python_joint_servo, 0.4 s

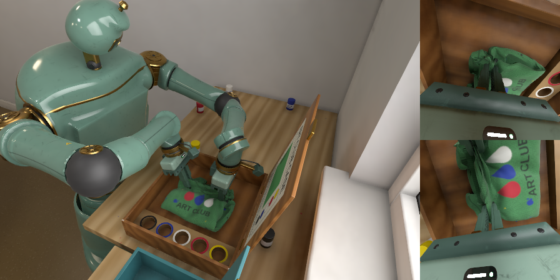R joints 117 6 -106 119 -133 92 81, 427 26 44, 32 4 -95, 13 -99 1, 8. L joints 88 14 -69 85 123 -133 -58, 546 42 44, -7 -1 -100, 12 -99 0, 7. Torso joints 181. Base. Camera 778 -419 672, -40 67 -63, 85 53 1
right.servo_j([2.051, 0.108, -1.852, 2.076, -2.327, 1.609, 1.414])
right.gripper.move(0.008)
left.servo_j([1.541, 0.240, -1.206, 1.479, 2.154, -2.317, -1.007])
left.gripper.move(0.007)
torso.move(0.181)
base.move(0.000, 0.000, 0.000)

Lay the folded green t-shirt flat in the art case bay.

right.servo_j([2.033, 0.109, -1.869, 2.074, -2.346, 1.600, 1.424])
right.gripper.move(0.005)
left.servo_j([1.518, 0.232, -1.203, 1.471, 2.118, -2.306, -1.023])
left.gripper.move(0.006)
base.move(0.000, 0.000, -0.001)
